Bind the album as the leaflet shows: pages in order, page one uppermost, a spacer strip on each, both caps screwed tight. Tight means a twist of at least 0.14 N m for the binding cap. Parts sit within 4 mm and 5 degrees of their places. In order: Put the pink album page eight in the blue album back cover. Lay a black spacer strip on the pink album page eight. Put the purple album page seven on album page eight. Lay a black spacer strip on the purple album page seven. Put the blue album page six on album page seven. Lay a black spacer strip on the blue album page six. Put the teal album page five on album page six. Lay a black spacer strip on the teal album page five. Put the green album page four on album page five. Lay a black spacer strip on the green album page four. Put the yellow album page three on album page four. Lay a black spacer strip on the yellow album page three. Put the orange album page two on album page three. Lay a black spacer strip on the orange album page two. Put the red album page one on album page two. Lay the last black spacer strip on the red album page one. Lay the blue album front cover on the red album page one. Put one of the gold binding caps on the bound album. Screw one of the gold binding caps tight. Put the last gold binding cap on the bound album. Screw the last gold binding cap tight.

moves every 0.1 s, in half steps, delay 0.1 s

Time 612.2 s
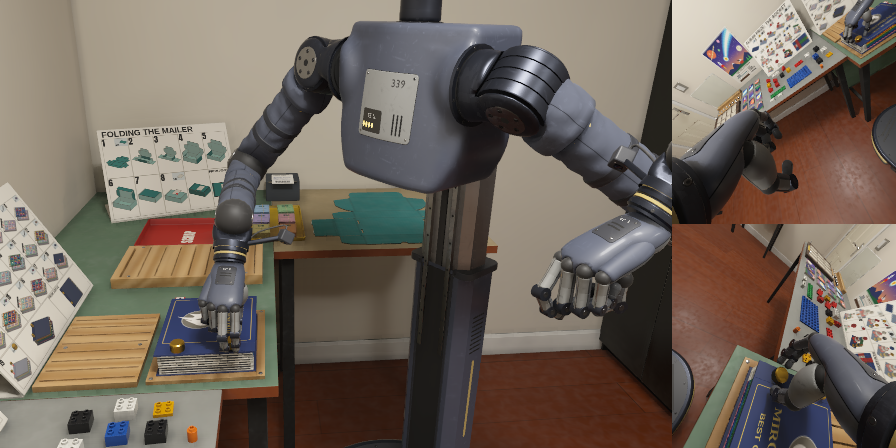C520 R455639472499600501504501400035t516522624i524572625m506572625r490541564l478540558e445584575 L572582394500600500598500522022t516479607i517427608m506456574r490460566l479461560e636571452

R498500499498438499500r500500501l500500501
R498498499500438497500r500500501
R498498499501436498500
R498498499500434500500l501499501
R498500499500426500500
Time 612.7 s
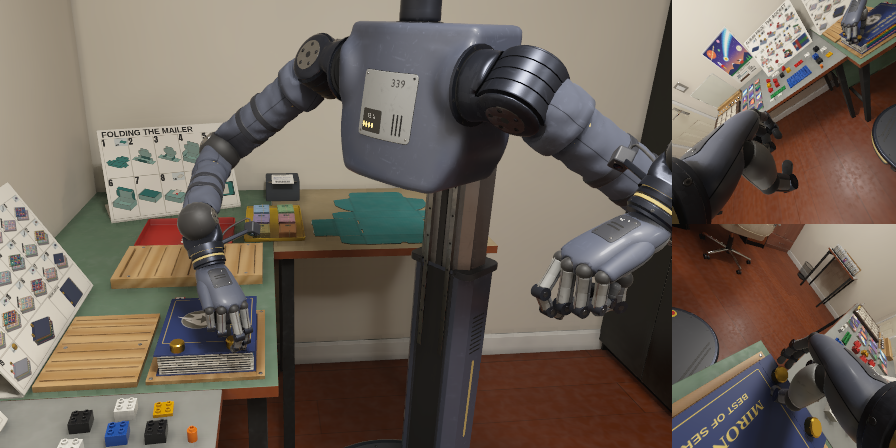C520 R455639472500600500560500420035t515522624i524572625m506572625r490540566l478540559e433576567 L572582394500600500598500522022t516479607i517427608m506456574r490460566l479461560e636571452

R498500499500420500500
R501500496500412500500
R502500497501402498500
R501500498500396500500
R501500498502394501500
